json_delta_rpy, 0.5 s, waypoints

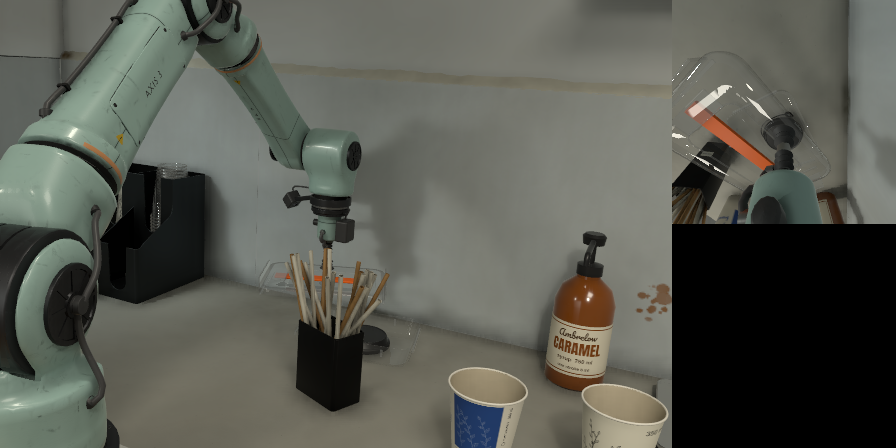R 878 -56 112, 0 0 -100, 100 -2 0, 0. Camera -86 -525 451, 88 42 -24, 44 -90 5

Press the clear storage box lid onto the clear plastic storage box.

{"arm": {"position": {"x": 17.4, "y": -68.4, "z": -7.8}, "rotation": {"roll": 0.0, "pitch": -0.2, "yaw": -9.3}}}
